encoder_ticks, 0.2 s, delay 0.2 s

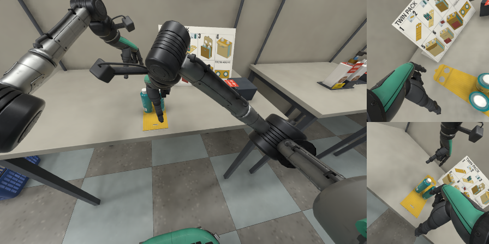R joints 76 21 -51 117 36 -107 53, 513 -5 126, 7 0 -100, 98 18 7, 71, tips 15 -12 123, 16 104 124, 6 43 77, -10 40 66, -21 40 59. L joints 101 5 -46 34 57 -76 -9, 750 75 139, -5 0 -100, -87 50 4, 72, tips 15 12 123, 15 -105 124, 6 -43 75, -10 -40 66, -22 -39 60. Torso joints 155. Base. Head -12 32. Camera 193 -18 374, 68 -17 -72, -19 -98 5
2917,2285,1470,3381,2452,836,2656,71,15,-12,123,16,104,124,6,43,77,-10,40,66,-21,40,59,3194,2109,1525,2434,2697,1184,1946,72,15,12,123,15,-105,124,6,-43,75,-10,-40,66,-22,-39,60,155,0,0,2048,1917,2413

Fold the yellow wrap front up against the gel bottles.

2903,2287,1458,3378,2437,853,2658,55,15,3,124,15,94,125,6,44,74,-10,40,66,-21,40,59,3178,2108,1524,2439,2692,1197,1947,57,15,2,124,15,-89,125,6,-43,75,-10,-40,66,-21,-39,61,155,0,0,2048,1917,2413
